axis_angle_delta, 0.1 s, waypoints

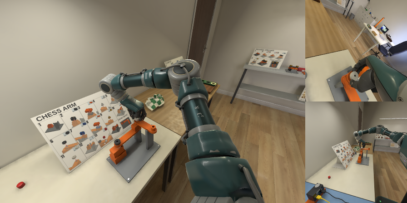R 513 -335 962, 0 0 -100, -78 -62 0, 23, tips 15 26 125, 24 64 126, 6 64 125, -10 43 56, -22 42 51. Base. Head -44 33. Camera 118 -66 1367, 60 -58 -54, -70 -72 0

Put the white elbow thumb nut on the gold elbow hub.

position: 0.0 0.0 -0.1; rotation: 0.02 0.01 1.00 2.1; gripper: 0.8; thumb: -0.1 0.2 -0.1; index: 0.0 -0.1 0.0; middle: 0.0 -0.1 -0.1; ring: 0.0 0.0 0.0; little: 0.1 -0.1 0.1
base: 0.0 0.0 0.0
head: 0.1 0.0
